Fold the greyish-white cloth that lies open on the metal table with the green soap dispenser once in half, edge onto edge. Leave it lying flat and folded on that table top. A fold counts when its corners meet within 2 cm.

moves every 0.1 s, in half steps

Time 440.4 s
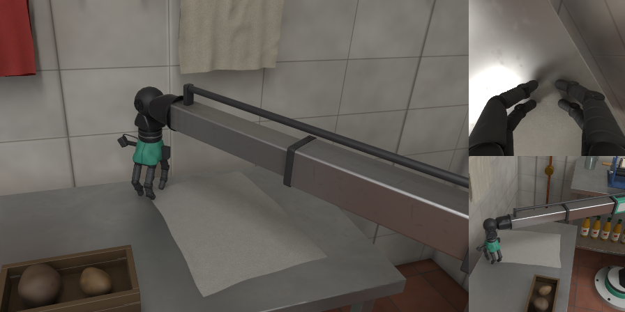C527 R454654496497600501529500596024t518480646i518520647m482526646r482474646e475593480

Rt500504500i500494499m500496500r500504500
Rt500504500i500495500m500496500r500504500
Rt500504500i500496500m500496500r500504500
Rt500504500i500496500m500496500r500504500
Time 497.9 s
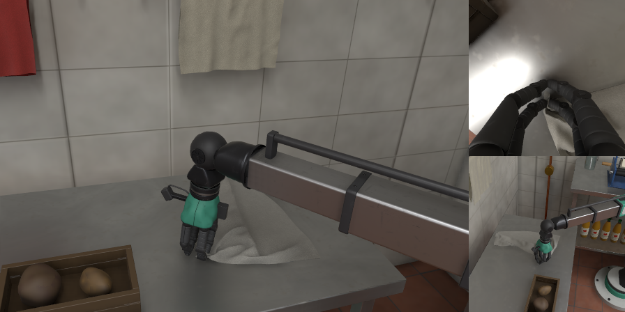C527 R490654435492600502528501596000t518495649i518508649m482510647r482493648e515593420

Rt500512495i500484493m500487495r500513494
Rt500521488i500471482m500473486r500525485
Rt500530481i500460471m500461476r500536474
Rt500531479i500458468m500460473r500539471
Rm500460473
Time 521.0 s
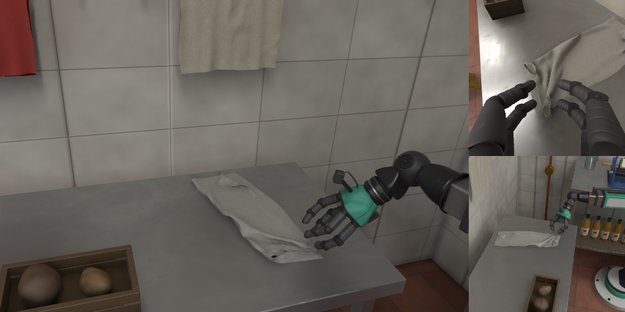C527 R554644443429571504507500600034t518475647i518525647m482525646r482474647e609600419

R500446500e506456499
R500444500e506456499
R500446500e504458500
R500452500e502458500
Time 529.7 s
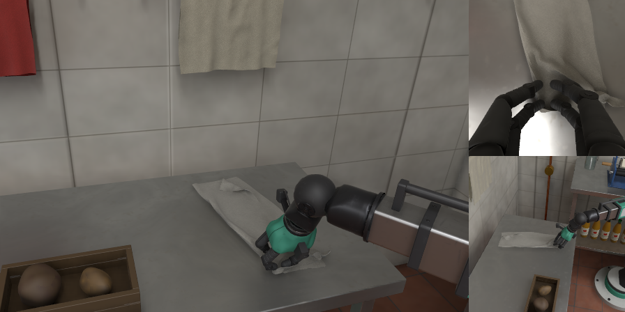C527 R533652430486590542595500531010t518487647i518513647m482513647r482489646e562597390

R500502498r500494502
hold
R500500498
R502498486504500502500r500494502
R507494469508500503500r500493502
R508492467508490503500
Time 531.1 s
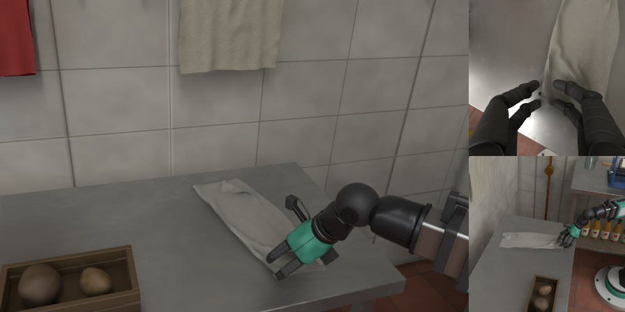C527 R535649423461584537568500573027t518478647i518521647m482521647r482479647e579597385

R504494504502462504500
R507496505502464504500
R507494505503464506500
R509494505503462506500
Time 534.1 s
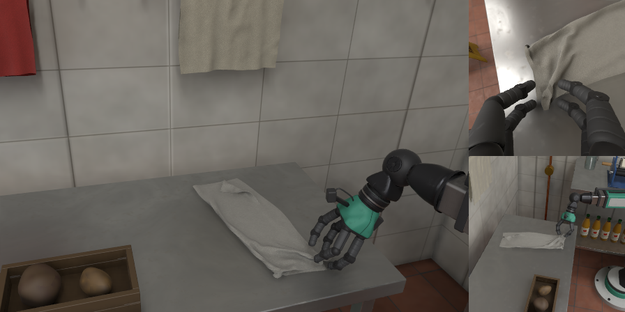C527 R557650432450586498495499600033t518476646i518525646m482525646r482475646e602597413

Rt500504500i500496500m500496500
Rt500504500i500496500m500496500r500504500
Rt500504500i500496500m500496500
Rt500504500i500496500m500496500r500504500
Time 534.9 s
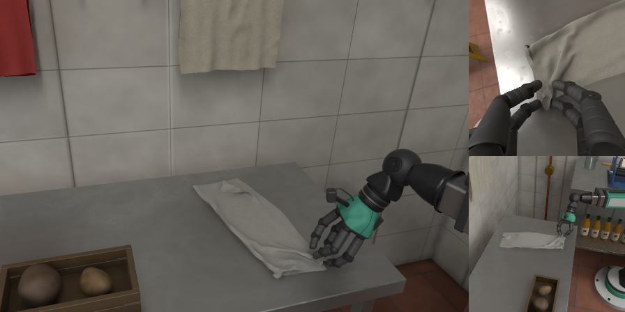C527 R557650432449586498495499600013t518486646i518515646m482515646r482483646e602597413

Rt500504500i500496500m500496500r500504500
Rt500504500i500496500m500496500r500504500
Rt500504500i500496500m500496500
Rt500504500i500496500m500496500r500504500
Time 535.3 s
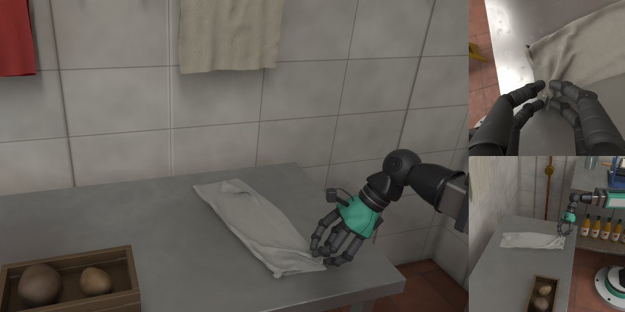C527 R557650432449586498495499600004t518491646i518511646m482511646r482488646e602597413

Rt500504500i500496500m500495500r500504500
Rt500504500i500496500m500495500
Rt500504500i500495500m500495500r500504500
Rt500505500i500495500m500495500r500504500
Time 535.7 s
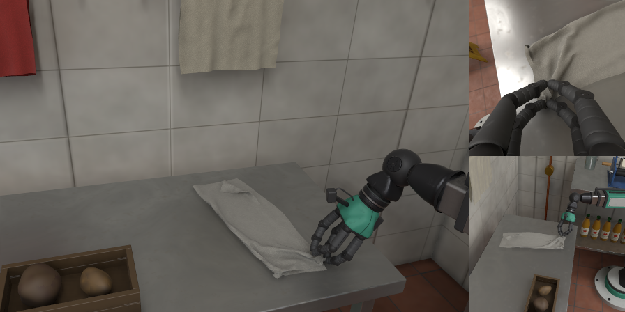C527 R557650432449586498495499600000t518495647i518508647m482506647r482490647e602597413

Rt500505500i500494500m500494500r500505500
Ri500492499m500494499r500506499
Rr500508499
Rt500505498i500493497r500505498
Rt500513493i500482491m500483491r500516492
Rt500522487i500469481m500469481r500529482
Rt500530480i500458469m500459469r500540471
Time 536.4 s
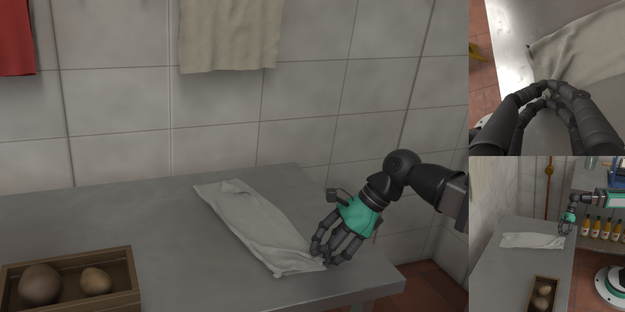C527 R557650432449586498495499600000t518497648i518507649m482505648r482491648e602597413

Rt500530480i500457468m500458468r500541470
Rr500541471
Rm500459469
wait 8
R498490500497498510500
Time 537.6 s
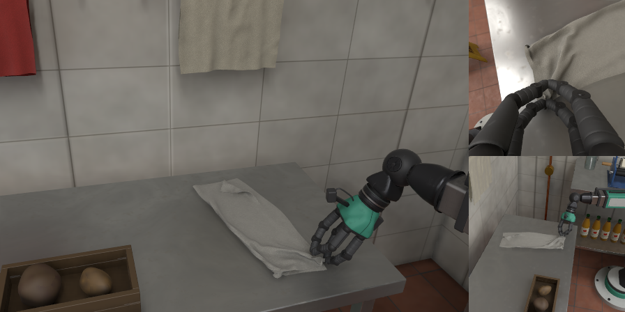C527 R557650432449586498495499600000t518498647i518507648m482504648r482492648e602597413

R496476500498496522500
R498464500499496530500
R496458500498496534500
R498460502497498530500
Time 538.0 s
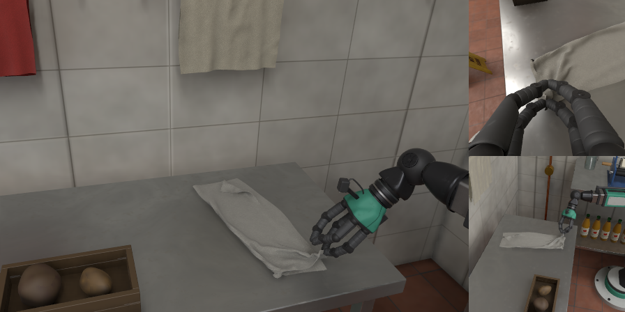C527 R556643432433574495492500600000t518498647i518507648m482504648r482492648e610597414

R498470502498498520500
R498482500499498510500
hold
hold
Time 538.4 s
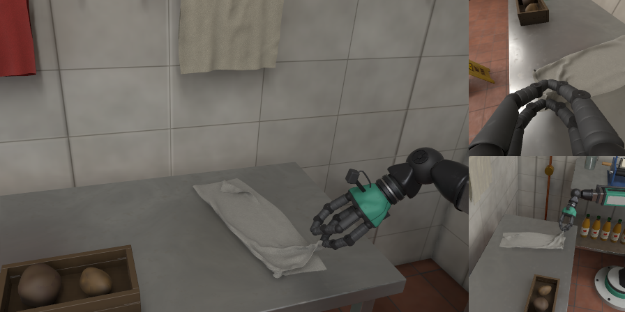C527 R556638432426567493491500600000t518498647i518507648m482505648r482492648e613597415

hold
hold
hold
hold
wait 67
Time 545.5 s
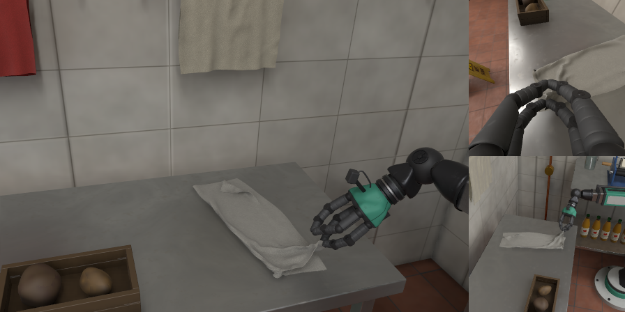C527 R556638432426567493491500600000t518498647i518507648m482505648r482492648e613597415

R509510505501500494500
R517522510502500486500
R515532512502500480500
R511536511501500474500
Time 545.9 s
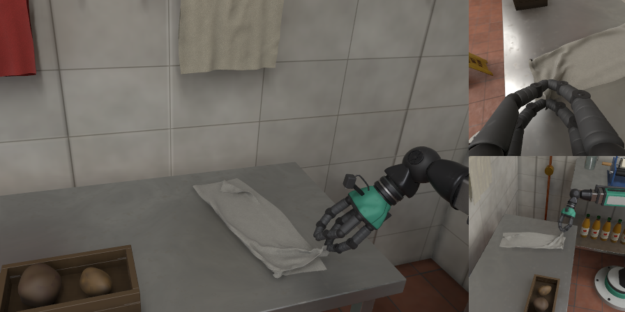C527 R559644435435575494491500600000t518498647i518507648m482504648r482492648e612597416

R505536508501500472500
R500532504503500472500
R498526502504500477500
R498518500502500484500
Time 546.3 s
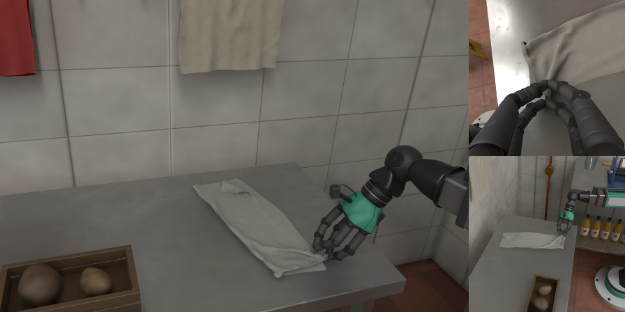C527 R559650435450586496490499600000t518498647i518507648m482505648r482492648e604597417

hold
R500502500500500498500
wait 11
Rt500528482i500459470m500461471r500539473
Rt500513490i500475483m500477484r500524485
Rt500489498i500504495m500505496r500497496
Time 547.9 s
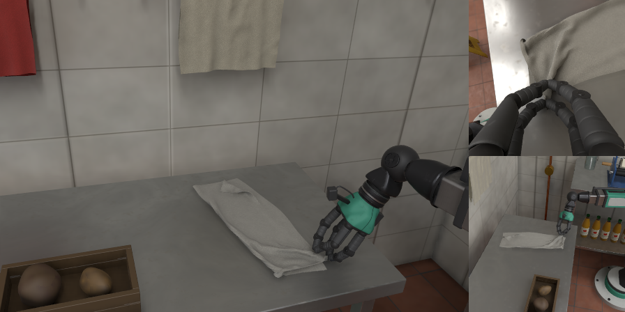C527 R560651435452587496491499600000t518497647i518506648m482505648r482492647e603597417

Rt500476499i500521498m500522499r500481499
Rm500524501r500479501
Rt500485501i500518502m500519502
hold
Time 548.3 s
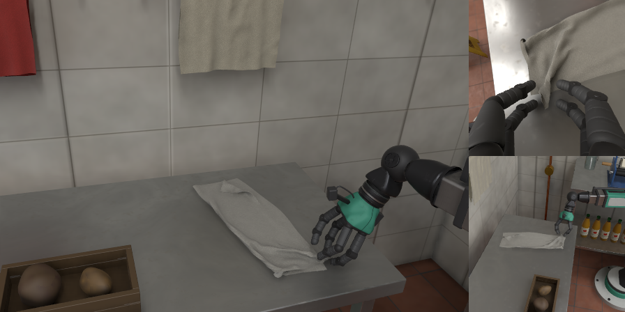C527 R560651435452587496491499600035t518474646i518525646m482525646r482475646e603597417

hold
hold
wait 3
R500494500
R500482500e500480500
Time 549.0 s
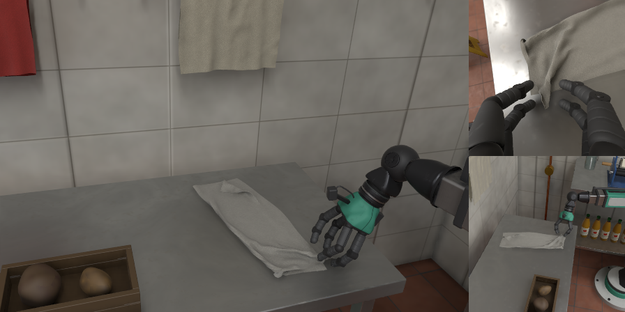C527 R560651435452587496491499600040t518472646i518528646m482528647r482472646e603597417

R500468500e500468500
R500466500e500466500
R500478500e500476500
hold
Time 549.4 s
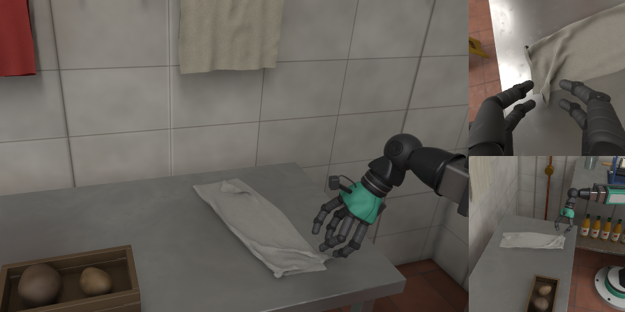C527 R560644435452587496491499600040t518472646i518528646m482528647r482472646e603591417

R500500500
hold
hold
R496500496500512500500t500498500i500503500m500502500r500497500
R489500495500524500500
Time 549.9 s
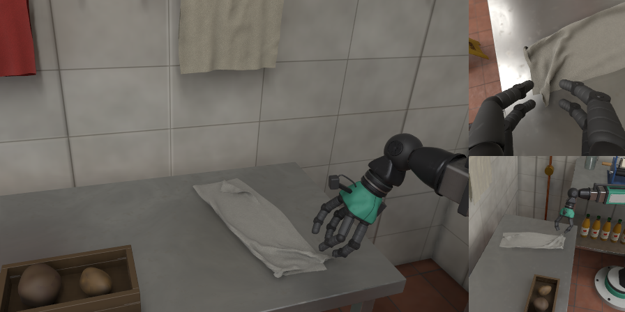C527 R559644435452587498494500600041t518472646i518528646m482528647r482472646e602591416

R487500493500532500500t500498500i500502500m500502500
R487500493500536500500
R487500493500536500500
R485500494500538498500
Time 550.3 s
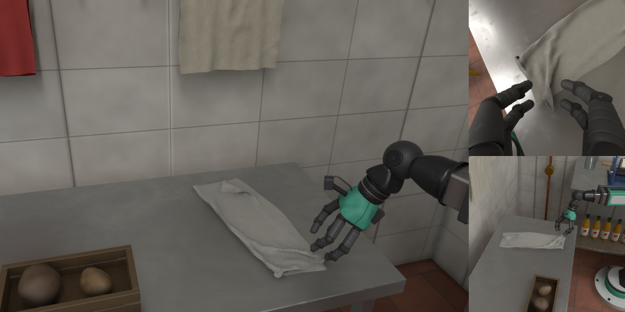C527 R556645434453588510520500598044t518470646i518530646m482530647r482470646e600591408

R485500494500538498500
R487500493500538500500
R489502495500538500500
R489502495500536500500
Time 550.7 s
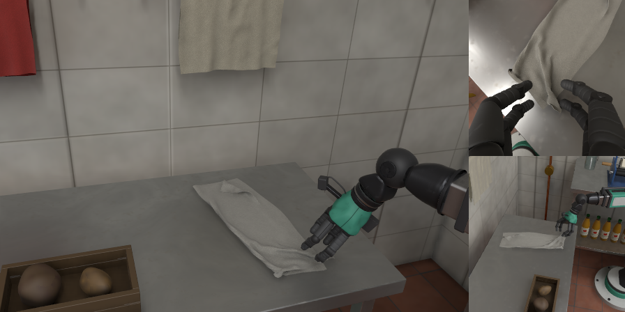C527 R554645433459588523548499588044t518470646i518530646m482530647r482470646e595591400

R489500495498536500500
R489500495498538500500
R491502495498538498500
R491504495498538498500
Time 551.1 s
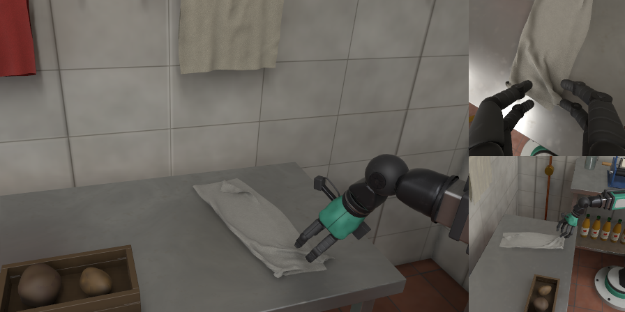C527 R552645432467589533571500571044t518470646i518530646m482530647r482470646e590590395

R491504495498538498500
R492504497498536498500
R492504497498536498500
R494504497496538498500
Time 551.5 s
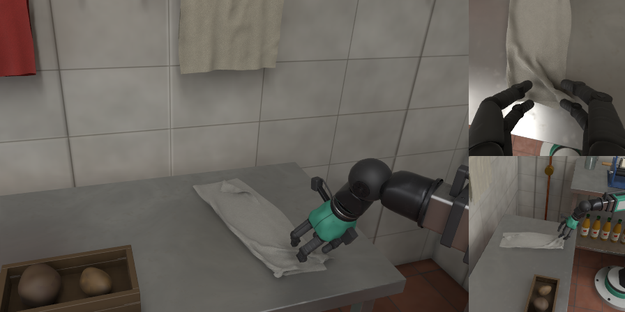C527 R550646432477590538586500551044t518470646i518530646m482530647r482470646e582590392

R494504497496538498500
R496504496496536498500
R496504496496530500500
R498502498498520500500
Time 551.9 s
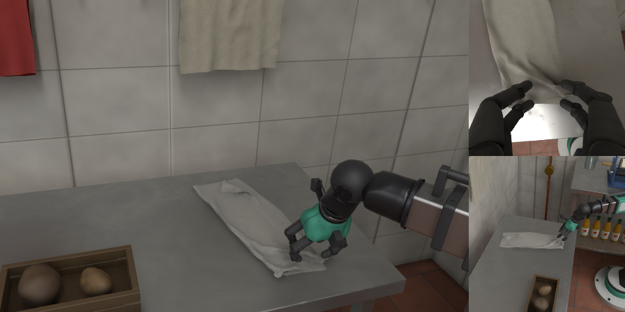C527 R549646431490591540597500523044t518470646i518530646m482530647r482470646e575590391

R498502500500510500500
hold
R500500500
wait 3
R500502500
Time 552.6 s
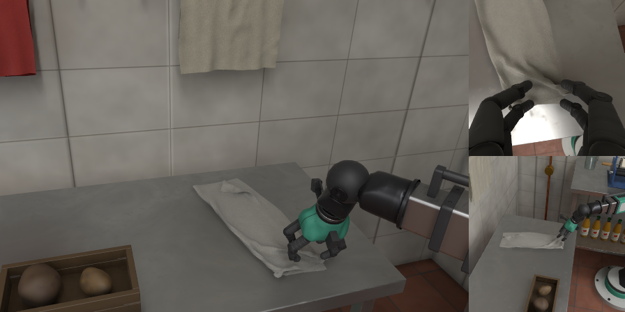C527 R549647431492591540598500519044t518470646i518530646m482530647r482470646e574591391

hold
R500504500
R500506500
R500506500
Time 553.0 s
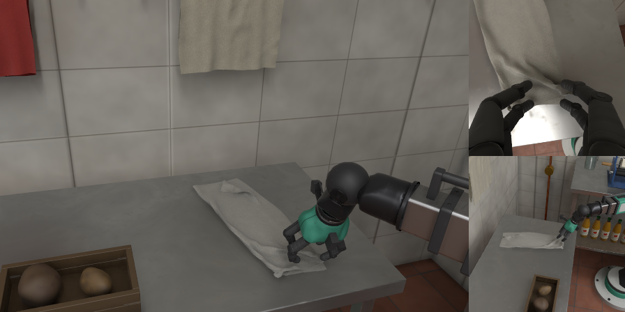C527 R549648431492591540598500519044t518470646i518530646m482530647r482470646e574592391

R500506500
R500508500
R500510500
R500510500
